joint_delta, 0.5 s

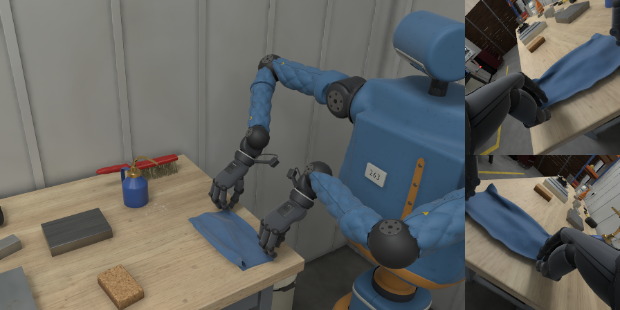R joints 0 94 -30 137 26 -46 73, 363 -367 29, 1 0 -100, 100 3 1, 2, tips 18 41 120, 24 57 123, 6 61 123, -14 64 121. L joints 72 -11 -98 97 -148 100 -71, 362 -153 30, 1 -4 -100, -100 -1 -1, 15, tips 17 -31 123, 25 -63 125, 6 -63 125, -14 -64 121. Torso joints 413. Camera 951 518 742, -50 -74 -45, -84 54 3

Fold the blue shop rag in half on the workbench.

R491464494483477492490515t499490503i500506501m500502502r500500500 L471502495484470489490502t500502500i500499500m500500499r500500500
